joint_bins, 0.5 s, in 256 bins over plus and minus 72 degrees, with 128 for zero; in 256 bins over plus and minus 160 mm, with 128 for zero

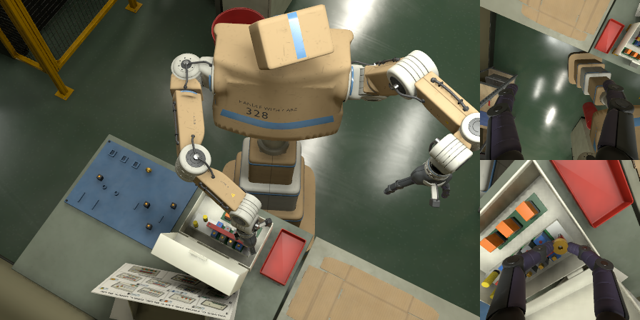R joints 87 -4 -107 60 -71 5 129, 433 -68 110, 1 3 -100, 89 45 3, 16, tips 0 -16 145, 0 17 146. L joints 154 2 140 70 85 75 -43, 378 375 517, 0 0 -100, 0 -100 0, 126, tips 0 75 146, 0 -74 147. Torso joints 654. Base. Camera 882 -37 1718, -43 -5 -90, -8 100 -1

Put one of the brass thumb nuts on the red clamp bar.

129 125 127 125 126 129 134 46 128 101 141 128 164 149 129 129 130 127 127 130 129 255 128 128 128 128 128 128 126 128 128 128
